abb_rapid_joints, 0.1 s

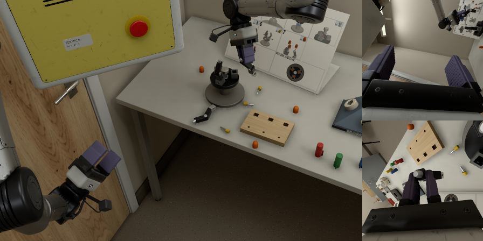R joints 3 54 -34 88 64 -98 -82, 258 -451 214, -57 3 -82, 81 17 -56, 15. L joints -57 1 -4 92 123 -91 105, -28 69 290, 38 -84 37, 37 -23 -90, 94. Torso joints 684. Base. Camera -724 17 1100, 66 -15 -73, -31 -95 -9
T_ROB_R: MoveAbsJ [3.0,54.4,-33.8,88.4,64.0,-97.8,-81.8], vmax, fine, tool0;
T_ROB_R: g_MoveTo 14.8;
T_ROB_L: MoveAbsJ [-56.6,1.1,-4.2,91.7,122.8,-91.3,105.3], vmax, fine, tool0;
T_ROB_L: g_MoveTo 94.0;
Set_torso [683.6];
Set_base [0.0,0.0,0.0];

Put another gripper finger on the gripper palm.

T_ROB_R: MoveAbsJ [12.2,51.0,-40.2,81.1,64.1,-104.5,-103.5], vmax, fine, tool0;
T_ROB_R: g_MoveTo 0.0;
Set_base [0.1,-0.1,0.0];
